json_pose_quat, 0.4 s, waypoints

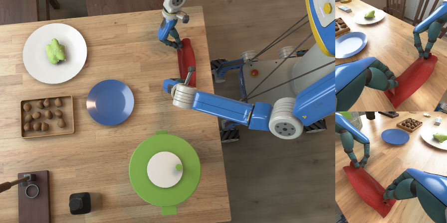R 517 -77 785, -50 32 -80, 86 27 -43, 0, tips 18 40 126, 22 54 127, 4 46 125. L 519 74 785, -51 -32 -80, -86 28 43, 0, tips 18 -42 125, 21 -57 126, 4 -51 125. Base. Camera 618 473 2160, -2 -21 -98, -99 11 0
{"right": {"position": [0.517, -0.077, 0.785], "rotation": [0.311, -0.603, -0.734, 0.037], "gripper": 0.000, "thumb": [0.018, 0.040, 0.126], "index": [0.022, 0.054, 0.127], "middle": [0.004, 0.046, 0.125]}, "left": {"position": [0.519, 0.074, 0.785], "rotation": [0.314, 0.598, -0.736, -0.037], "gripper": 0.000, "thumb": [0.018, -0.042, 0.125], "index": [0.021, -0.057, 0.126], "middle": [0.004, -0.051, 0.125]}, "base": [0.000, 0.000, 0.000]}

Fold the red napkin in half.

{"right": {"position": [0.519, -0.077, 0.781], "rotation": [0.312, -0.605, -0.732, 0.037], "gripper": 0.014, "thumb": [0.015, 0.031, 0.124], "index": [0.021, 0.062, 0.125], "middle": [0.004, 0.060, 0.125]}, "left": {"position": [0.520, 0.075, 0.783], "rotation": [0.314, 0.599, -0.735, -0.039], "gripper": 0.016, "thumb": [0.015, -0.031, 0.124], "index": [0.021, -0.062, 0.126], "middle": [0.004, -0.063, 0.126]}}
